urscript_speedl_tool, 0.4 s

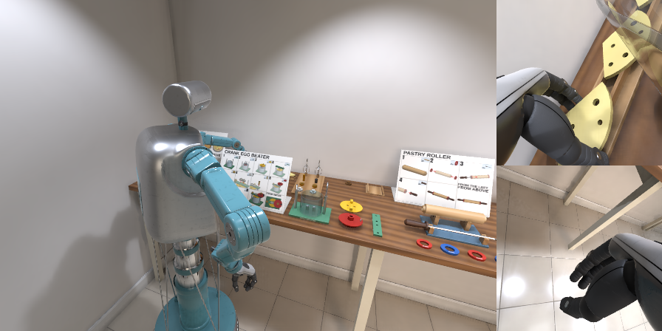R -32 795 694, -16 98 -8, 88 18 45, 24, tips 15 27 125, 21 67 126, 4 67 125. L -2 694 1662, 0 100 0, -82 0 -57, 73, tips 15 -2 125, 21 -91 126, 4 -91 125. Base. Camera 1585, 0 38 92, 100 1 0

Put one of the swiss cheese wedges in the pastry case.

speedl(in_tool([0.000, 0.000, 0.000, 0.00, 0.00, 0.00]), a=5) # right
rq_move(191) # right
set_thumb([0.000, 0.000, 0.000]) # right
set_index([0.000, 0.000, 0.000]) # right
set_middle([0.000, 0.000, 0.000]) # right
speedl(in_tool([0.000, 0.000, 0.000, 0.00, 0.00, 0.00]), a=5) # left
rq_move(110) # left
set_thumb([0.001, -0.037, 0.001]) # left
set_index([0.000, 0.019, 0.000]) # left
set_middle([0.000, 0.004, 0.000]) # left
set_base([0.000, 0.000, 0.000])
